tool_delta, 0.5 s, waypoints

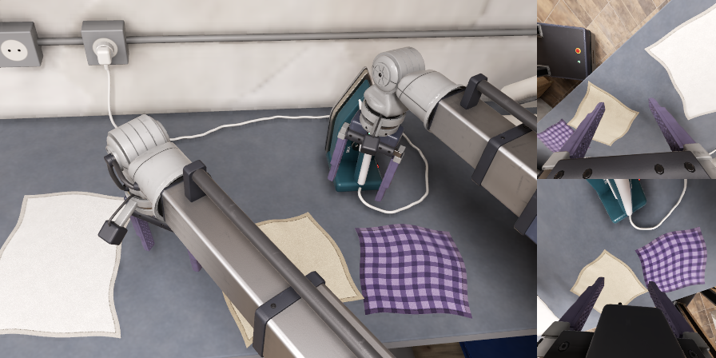R 196 703 663, -9 99 -4, 89 6 -44, 80. L -111 703 500, 10 99 4, -89 7 44, 80. Camera 1706, 4 73 69, 100 -6 0

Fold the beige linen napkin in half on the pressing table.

R451497503503495572500 L437436508502495572500
